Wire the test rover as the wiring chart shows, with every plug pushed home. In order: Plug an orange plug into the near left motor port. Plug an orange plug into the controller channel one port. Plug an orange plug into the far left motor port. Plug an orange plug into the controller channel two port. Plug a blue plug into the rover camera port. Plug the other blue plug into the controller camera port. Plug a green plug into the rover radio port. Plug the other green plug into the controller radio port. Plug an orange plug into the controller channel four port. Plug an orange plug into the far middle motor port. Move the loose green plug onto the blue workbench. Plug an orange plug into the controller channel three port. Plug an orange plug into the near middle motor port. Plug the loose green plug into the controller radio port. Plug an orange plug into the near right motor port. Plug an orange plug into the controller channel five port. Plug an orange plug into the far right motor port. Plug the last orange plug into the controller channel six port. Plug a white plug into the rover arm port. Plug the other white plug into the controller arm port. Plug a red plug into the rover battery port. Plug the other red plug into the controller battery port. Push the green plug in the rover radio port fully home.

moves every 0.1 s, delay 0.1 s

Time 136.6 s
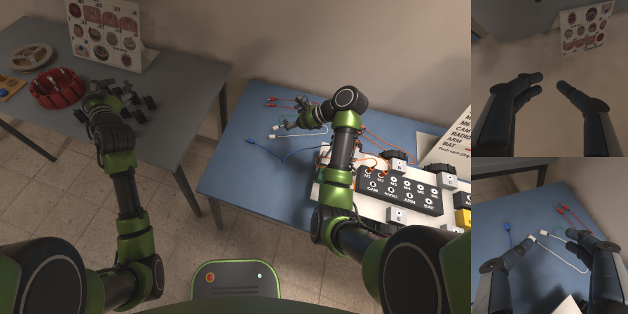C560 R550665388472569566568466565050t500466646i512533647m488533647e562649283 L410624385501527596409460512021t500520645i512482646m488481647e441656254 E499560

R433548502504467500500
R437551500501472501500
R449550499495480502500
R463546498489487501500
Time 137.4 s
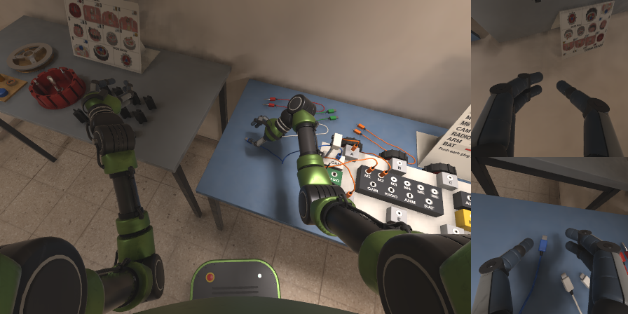C560 R518694389442571540529472592050t500466646i512533647m488533647e555642297 L410624384501527596409460512021t500520645i512482646m488481647e442656253 E499560

hold
hold
hold
hold
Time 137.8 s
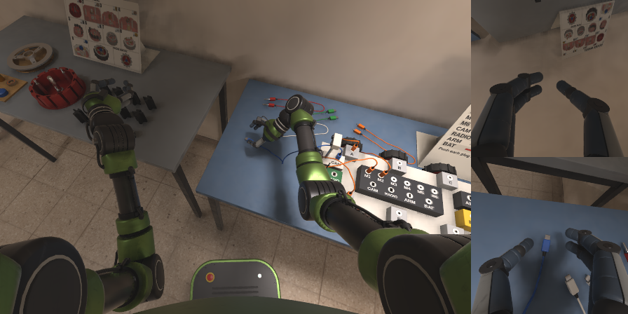C560 R518695389442572538529474592050t500466646i512533647m488533647e554642297 L410624384501527596409460512021t500520645i512482646m488481647e442656253 E499560

hold
R500505499498500498500t500509500i500491500m500492500
R500510499497499495500t500503499i500497499m500498499
R500517499496499494500t500512497i500490498m500491498
R501521499496499494500t500505500i500494500m500495500
R501522499497500495500t500503501i500496501m500496501
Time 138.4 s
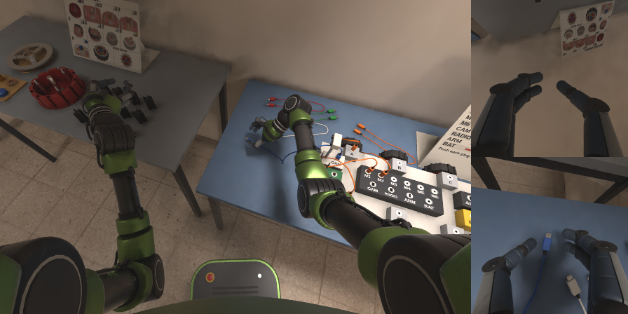C560 R518698389445576536527476593036t500474644i512526646m488527646e554640300 L410624384501527596409460512021t500520645i512482646m488481647e442656254 E499560

R500520499498500496500t500502502i500497501m500497501
R500515499t500501500i500499500m500499500
R500512498t500512496i500490497m500491498
Rt500502500i500499500m500497500
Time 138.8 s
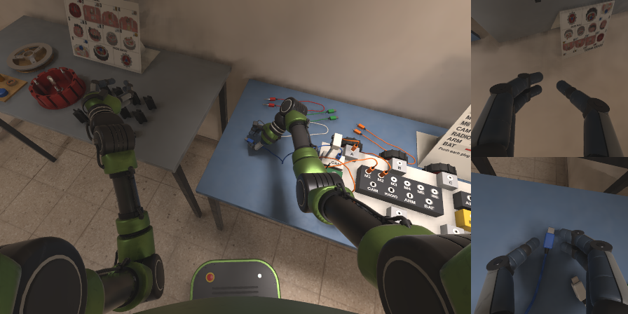C560 R518705389448579534526477594030t500476646i512522647m488524647e553638302 L410624384501527596409460512021t500520645i512482646m488481647e442656253 E499560

R500504499t500506499i500495499m500496499
R500501499t500496502i500503501m500502501
hold
Rt500496501
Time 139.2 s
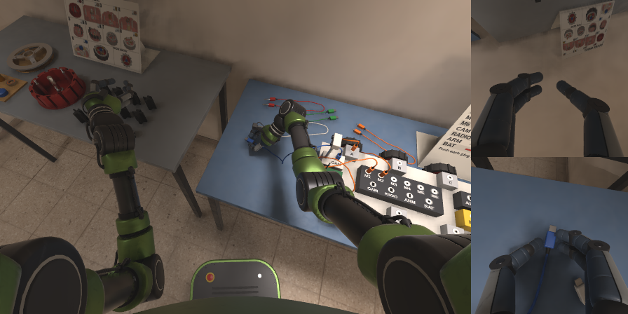C560 R518707389449579534526477594022t500481645i512519646m488520646e553638302 L410624384501527596409460512021t500520645i512482646m488481647e442656253 E499560

Rt500503500i500497500m500497500
Rt500505500i500496500m500495500
Ri500496500
Rt500504500i500496500m500496500
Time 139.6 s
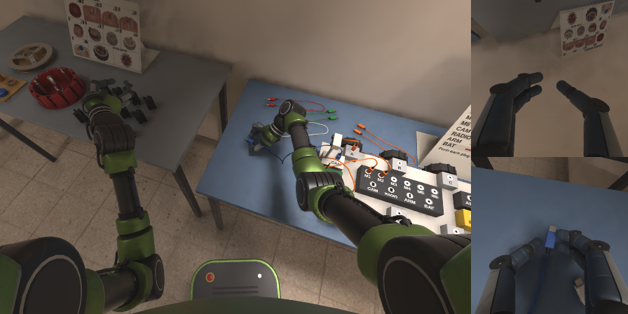C560 R518707389449579534526477594018t500482645i512517646m488518646e553638302 L410624384501527596409460512021t500520645i512482646m488481647e442656253 E499560

Rt500505500i500496500m500495500
Ri500496500
Rt500499500i500496500m500500501
Rt500499500i500496500m500501500
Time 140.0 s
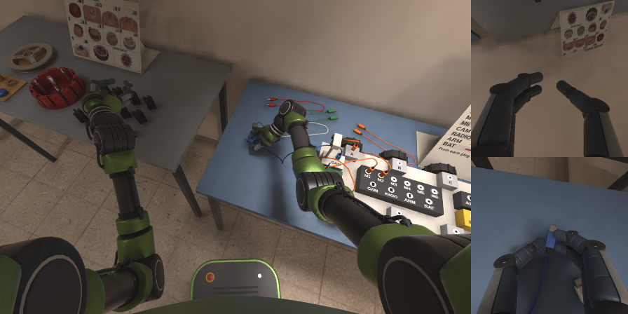C560 R518707389449579534526477594012t500486646i512514646m488515647e553638302 L410624384501527596409460512021t500520645i512482646m488481647e442656253 E499560

Ri500496500m500500499
Ri500496500
Ri500495500
Ri500495500
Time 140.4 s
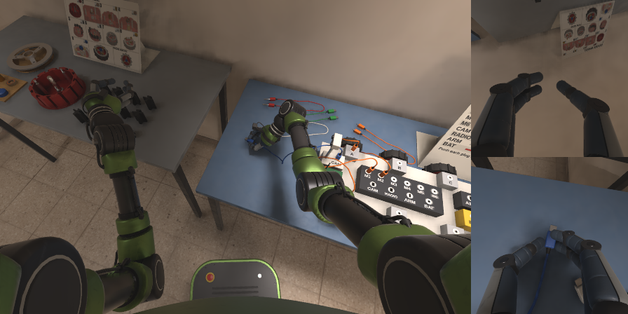C560 R518707389449579534526477594011t500485646i512509646m488516647e553638302 L410624384501527596409460512021t500520645i512482646m488481647e442656253 E499560

Rt500502500i500500499
Rt500511496i500494497m500492498
R500498499t500521490i500488493m500484494
R500494499t500525486i500483491m500479491
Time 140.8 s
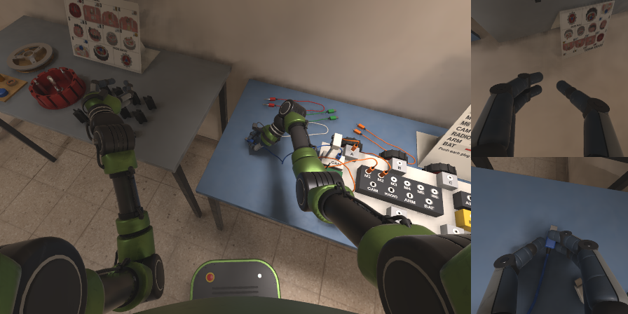C560 R518707389449579534526477594005t500488645i512504645m488515647e553638302 L410624384501527596409460512021t500520645i512482646m488481647e442656253 E499560

R500490499t500521488m500476489
R500484499t500518490m500474487
R500482498t500512493i500492496m500487494
R500479499t500509496i500492497m500496499
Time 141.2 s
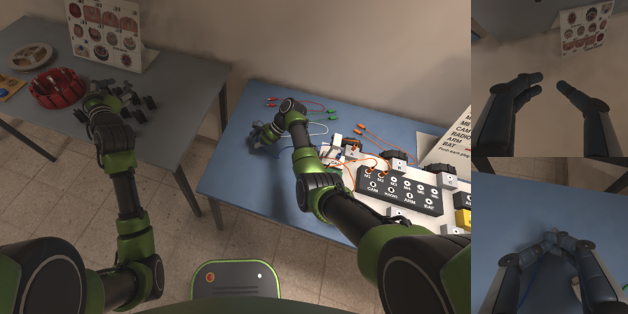C560 R518704389449579534526477594000t500497640i512499642m488503642e553639302 L410624384501527596409460512021t500520645i512482646m488481647e442656254 E499560

R500478499
R501484499t500495505i500504504m500504505
Rt500496504m500503504
Rt500498503m500501503
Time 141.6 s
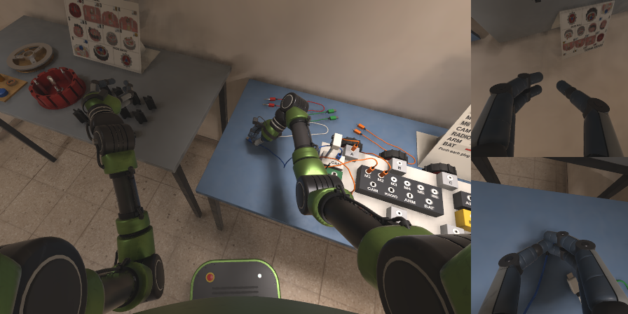C560 R518698389449579534526477594000t500496642i512501644m488504644e553639300 L410624384501527596409460512021t500520645i512482646m488481647e442656253 E499560

Rt500501500i500499500m500499500
Rt500512494i500490496m500490496
Rt500521487i500483491m500483491
Rt500523485i500481489m500481489
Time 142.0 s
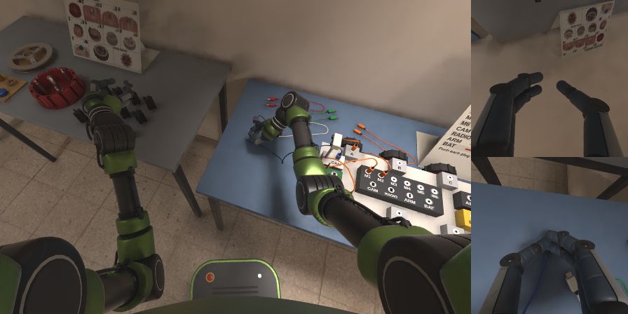C560 R518697389449579534526477594000t500494644i512502646m488504646e553639300 L410624384501527596409460512021t500520645i512482646m488481647e442656253 E499560

Rt500521487i500483490m500484491
R500499499t500519488
hold
Rt500518489
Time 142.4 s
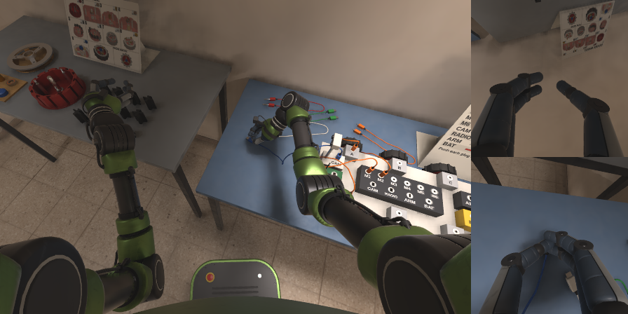C560 R518697389449579534526477594000t500499642i512500645m488501644e553639300 L410624384501527596409460512021t500520645i512482646m488481647e442656253 E499560

R500498499t500517489i500485491
R500496499t500507495i500496496m500496496
R500494499t500485502i500517501m500516501
R500492499t500472504i500526502m500523502
R500490498t500473504i500530502m500529503
R500490498t500478502
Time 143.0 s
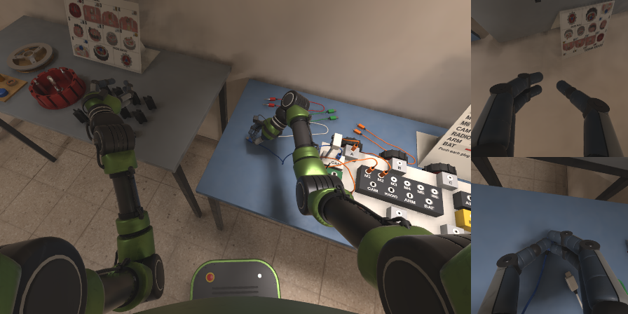C560 R518696389449579534526477594007t500488643i512511645m488512645e553639300 L410624384501527596409460512021t500520645i512482646m488481647e442656253 E499560

R500491498
R500493499i500505500
hold
hold
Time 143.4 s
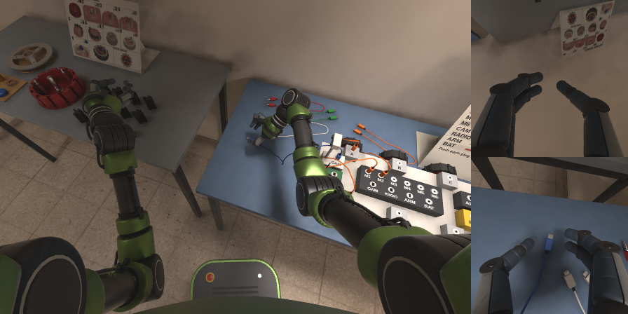C560 R518693389449579534526477594049t500467645i512532646m488532647e553640300 L410624384501527596409460512021t500520645i512482646m488481647e442656253 E499560

R501499499
hold
hold
hold
R504491506502501500500
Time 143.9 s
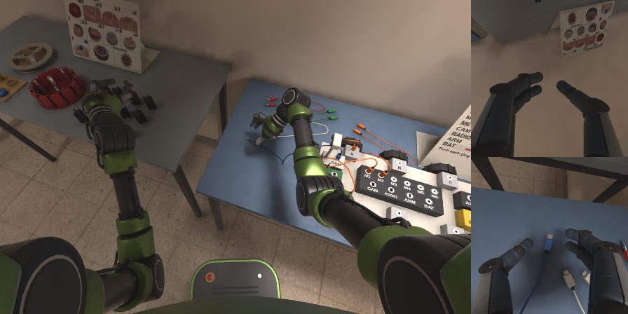C560 R518693389449579534526477594050t500466645i512532646m488532647e553640300 L410624384501527596409460512021t500520645i512482646m488481647e442656253 E499560

R510481514504502500500
R519466525508503500500
R527456532510505500500
R533447537512506500500
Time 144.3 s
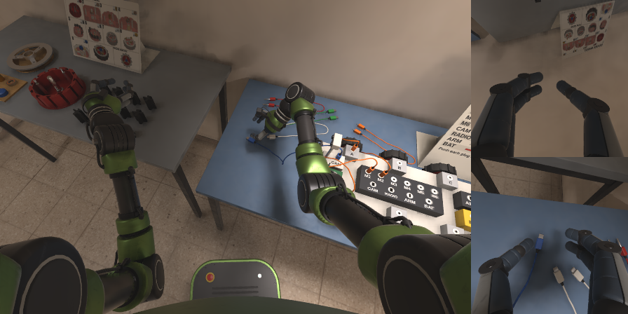C560 R523684395450576540529471591050t500466645i512532646m488532647e555638302 L410624384501527596409460512021t500520645i512482646m488481647e442656253 E499560

R537443539513507500500
R540439539514507500500
R542438537514507499500
R543437535514507499500
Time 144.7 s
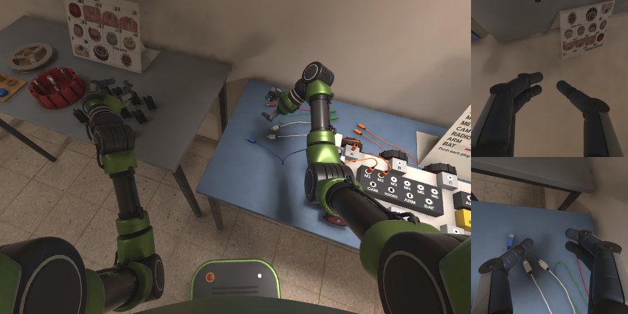C560 R535666408453570555535458584050t500466645i512533646m488532647e560634307 L410624384501527596409460512021t500520645i512482646m488481647e442656253 E499560

R543437533514507498500
R544436529514507498500
R546435526514507498500
R545435521514507498500
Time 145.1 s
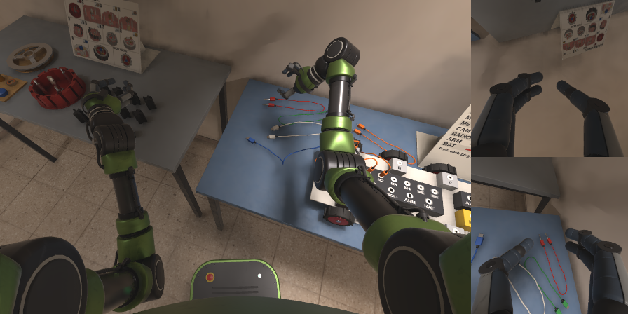C560 R548648418459562566540447575050t500466645i512533646m488532647e564629311 L410624384501527596409460512021t500520645i512482646m488481647e441656253 E499560

R543439517513506498500
R535447512511505498500
R526458508509504498500
R515474503
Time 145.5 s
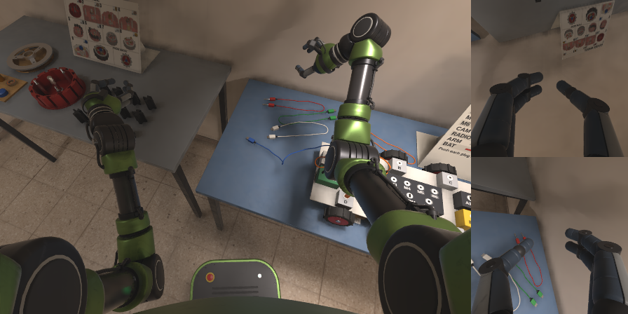C560 R562627424465553578543436563050t500466645i512533646m488532647e571623316 L410624384501527596409460512021t500520645i512482646m488481647e441656253 E499560

R507486501503502499500
hold
hold
hold
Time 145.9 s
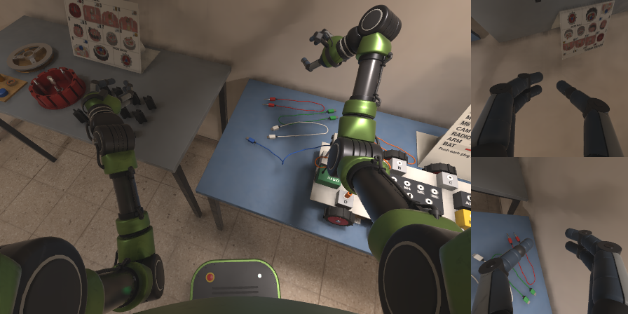C560 R564624425467551579544434561050t500466645i512533646m488532647e572623316 L410624384501527596409460512021t500520645i512482646m488481647e441656253 E499560

hold
R493508494
R486518489499499500500
R476532481498498501500
R469542474497497502500
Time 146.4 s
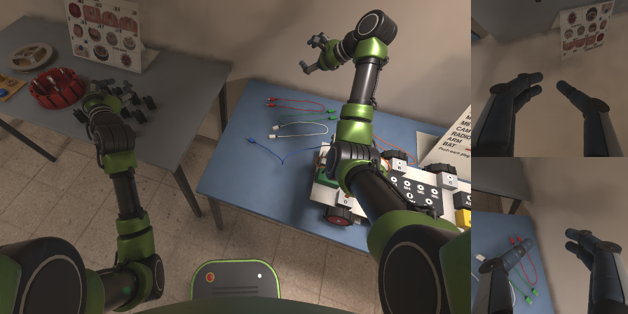C560 R560629422466552579543434562050t500466645i512533646m488532647e569626313 L410624384501527596409460512021t500520645i512482646m488481647e441656253 E499560

R463551469496496503500
R460555465494495504500
R458557465492494505500
R458557465490493506500
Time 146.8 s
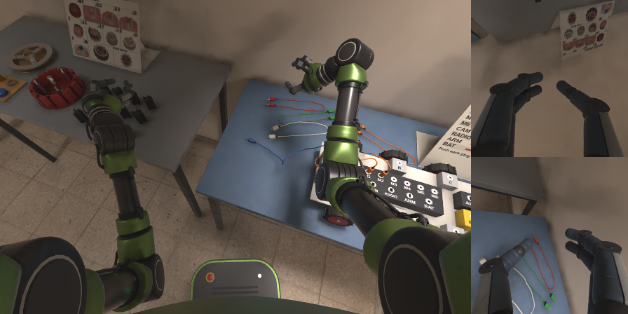C560 R550644414461554575543439566050t500466645i512533646m488532647e565634306 L410624384501527596409460512021t500520645i512482646m488481647e441656253 E499560

R457557465488492507500
R457557465486490507500
R459558465486490508500
R461559466486489508500
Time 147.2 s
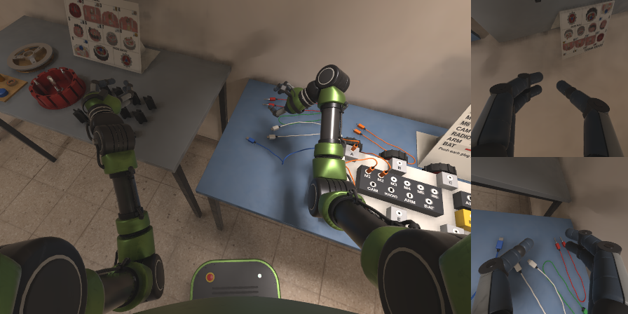C560 R536663403451560563540451577050t500466645i512533646m488532647e561641298 L410624384501527596409460512021t500520645i512482646m488481647e442656253 E499560

R464561469487490508500
R468561473488491507500
R475556479491494505500
R482548485494496503500
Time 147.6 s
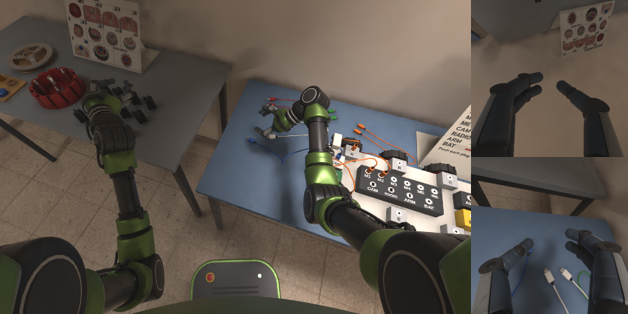C560 R524682393440563549535466587050t500466645i512533646m488532647e558643295 L410624384501527596409460512021t500520645i512482646m488481647e442656254 E499560

R490535491
R495523495
R498512498
R499506498
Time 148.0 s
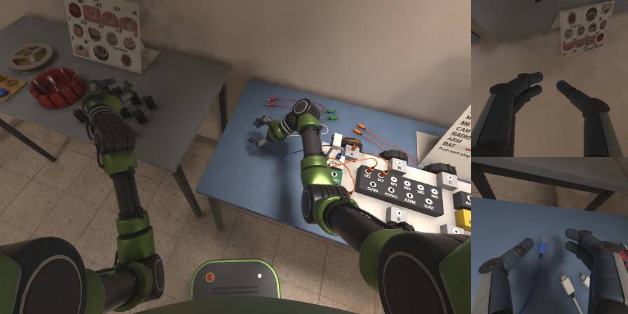C560 R520695390437564545533470589050t500466645i512533646m488532647e557643295 L410624384501527596409460512021t500520645i512482646m488481647e442656253 E499560

hold
R500500499
hold
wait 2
R500505499499499500500t500508500i500492500m500491500
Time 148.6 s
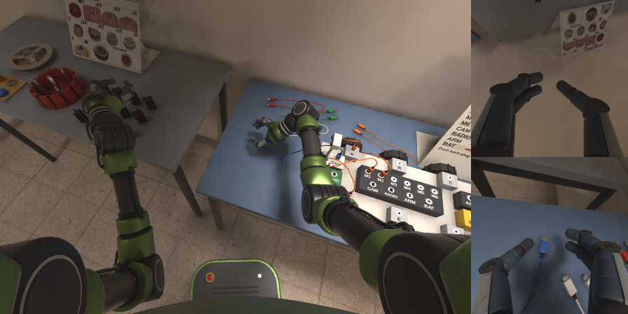C560 R520695390437564545533470589050t500466645i512533646m488532647e557643295 L410624384501527596409460512021t500520645i512482646m488481647e442656253 E499560

R499512498t500512500i500488500m500489500
R499519498t500502500i500499500m500499500
R499522497499499500500t500507498i500494499m500494498
R499522497t500503500i500497500m500496500
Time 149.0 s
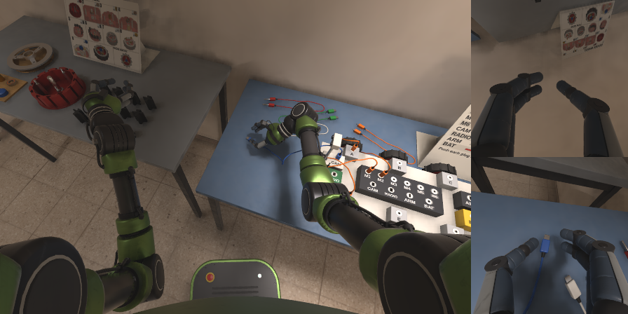C560 R520699390437564543533471590036t500473645i512526646m488526647e557642296 L410624384501527596409460512021t500520645i512482646m488481647e442656253 E499560

R499521497t500508498i500493499m500493499
R499516498t500516495i500488497m500487497
R500512499t500500501i500499501m500499501
R500507499t500503500i500496500m500496500
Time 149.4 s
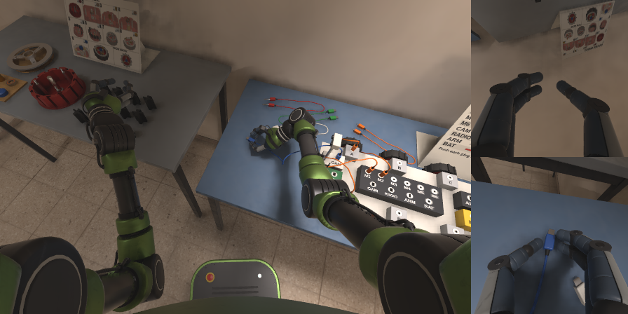C560 R519706389436564543532472590015t500485642i512517645m488516645e557641298 L410624384501527596409460512021t500520645i512482646m488481647e442656253 E499560

R501504498t500492503i500505502m500505502
Ri500503501
hold
Rt500503501i500496500m500496500
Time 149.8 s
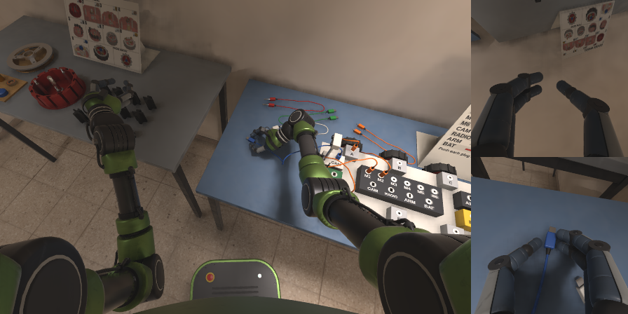C560 R520707389437565543532472590024t500479645i512520647m488520647e557640299 L410624384501527596409460512021t500520645i512482646m488481647e442656253 E499560

R500500499t500503501i500495500
Rt500504501i500495500
Rt500505500i500495500m500495500
Rt500505500i500495500m500495500
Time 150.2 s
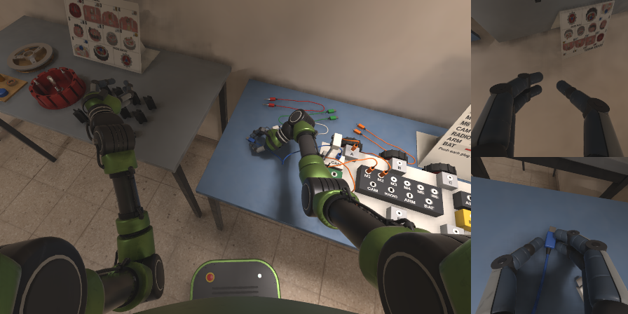C560 R520708389437565543532472590015t500483646i512515647m488515646e557640299 L410624384501527596409460512021t500520645i512482646m488481647e442656254 E499560

Rt500506500i500495500
Rt500500499i500495500m500501500
Rt500499499i500495500m500500499
Ri500495500
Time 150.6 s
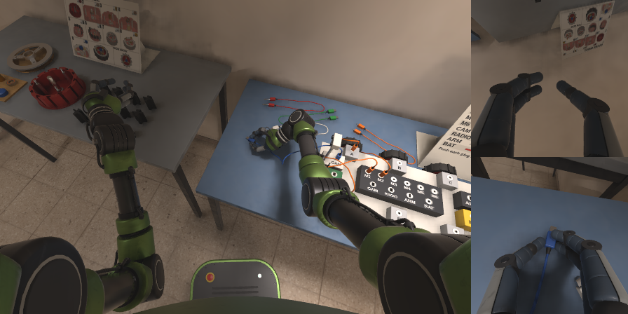C560 R520708389437565543532472590011t500485646i512510647m488515647e557640299 L410624384501527596409460512021t500520645i512482646m488481647e442656254 E499560

Ri500495500
Rt500506498i500497498m500495498
Rt500516494i500490495m500488496
Rt500524488i500484491m500481492
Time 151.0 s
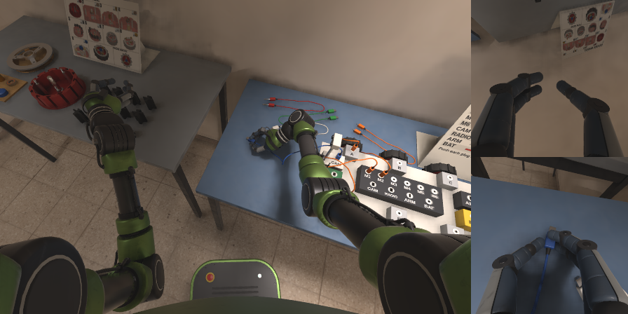C560 R520708389437565543532472590005t500487644i512504645m488514646e557640299 L410624384501527596409460512021t500520645i512482646m488481647e442656253 E499560

R500498499t500523487i500485491m500478490
R500496499t500521489m500475489
R500493499t500518491i500491496m500473488
R501487499i500492496m500473487
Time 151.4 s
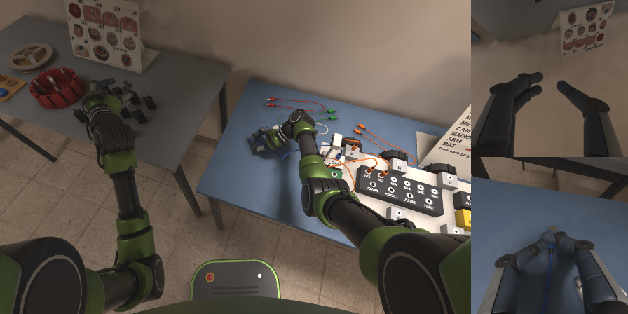C560 R520707389437565543532472590000t500491642i512497641m488516647e557640299 L410624384501527596409460512021t500520645i512482646m488481647e442656253 E499560

R501481499
R501477500
R500476499
R500480499
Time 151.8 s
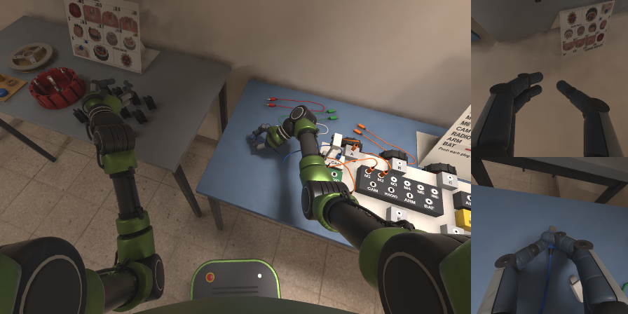C560 R520702389437565543532472590000t500491643i512496642m488516647e557642297 L410624384501527596409460512021t500520645i512482646m488481647e442656253 E499560

hold
R500494499
hold
hold
